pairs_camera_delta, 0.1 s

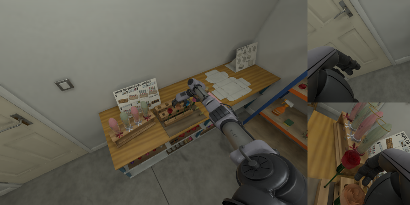R 206 27 962, -2 62 79, -100 2 -4, 61, tips 15 9 124, 24 84 126, 5 85 125, -11 40 66, -27 38 60. L -475 528 464, 0 61 79, 74 53 -41, 96, tips 15 12 123, 26 -105 124, 5 -106 125, -16 -106 122, -40 -102 103. Base. Head -48 52. Camera 1024, 0 -61 -79

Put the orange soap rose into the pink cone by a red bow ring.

R: position x=+0 y=+0 z=+0 rotation rx=+0.0 ry=+0.1 rz=+0.0 grip=-6 thumb thumb_x=+0 thumb_y=+5 thumb_z=+0 index index_x=+0 index_y=-3 index_z=+0 middle middle_x=+0 middle_y=-3 middle_z=+0 ring ring_x=+0 ring_y=+0 ring_z=+0 little little_x=+0 little_y=+0 little_z=+0 | L: position x=+0 y=+0 z=+0 | base forward=+0 left=+0 turn_left=+0.0
